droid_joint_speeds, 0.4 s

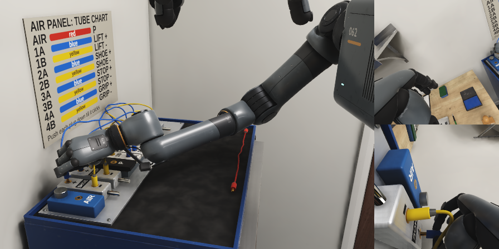R joints 34 19 -40 69 -19 -21 10, 763 -70 62, 76 -23 -61, 50 80 33, 0, tips 16 35 108, 25 57 109, 6 45 64, -14 43 57. L joints 71 128 -44 114 -63 73 -164, 421 331 441, 0 0 -100, -100 0 0, 96, tips 17 13 122, 29 -106 123, 6 -107 125, -18 -107 121. Torso joints 795. Base. Camera 460 652 453, 1 -94 -35, -100 -1 0

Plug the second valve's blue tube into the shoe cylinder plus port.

[-0.04, -0.04, 0.03, -0.03, -0.07, 0.03, 0.01, 1.00, 0.001, 0.008, -0.004, 0.000, -0.007, -0.004, 0.000, 0.000, 0.000, 0.000, 0.000, 0.000, 0.00, -0.01, 0.01, -0.01, -0.01, 0.00, 0.00, 0.00, 0.000, 0.000, 0.000, 0.000, 0.000, 0.000, 0.000, 0.000, 0.000, 0.000, 0.000, 0.000, 0.000, 0.000, 0.000, 0.000]
